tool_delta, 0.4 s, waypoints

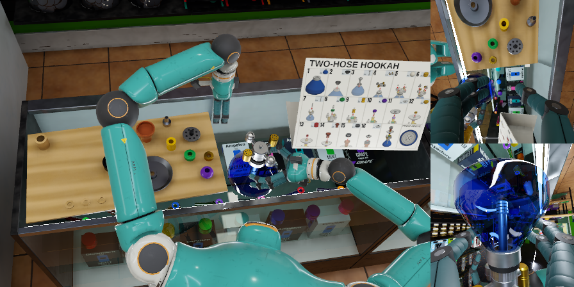R 210 1103 634, -86 42 29, -31 2 -95, 90, tips 0 -52 146, 12 62 148, -12 49 147. L 83 995 744, 1 100 -4, -3 4 100, 44, tips 0 31 145, 12 -30 147, -12 -30 147. Base. Camera 1190, 6 84 54, 100 -7 0

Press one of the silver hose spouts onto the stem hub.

R508500504499501500486t500517500i500485502m500486499 L622569554496502517500t500500500i500500500m500500500 B500500500
